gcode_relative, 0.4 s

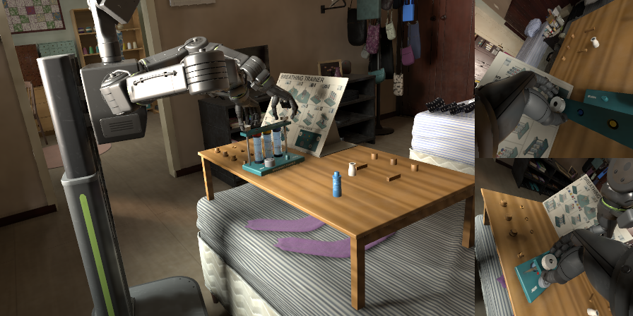R 444 -98 384, 0 0 -100, 66 75 0, 37, tips 13 14 104, 18 63 105, 3 64 105, -11 66 103, -23 67 91. L 604 -45 381, 3 5 -100, -93 36 -1, 42, tips 13 -12 105, 20 -66 106, 5 -67 106, -8 -33 55, -18 -33 50. Base. Camera 107 -1346 698, 22 92 -31, 96 -26 -10

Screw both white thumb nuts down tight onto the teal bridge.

T1 G91 G1 X0.1 Y0.0 Z-1.5 A0.0 B0.0 C0.0 S38.5
T2 G91 G1 X0.0 Y0.0 Z0.0 A0.0 B0.0 C0.0 S42.1
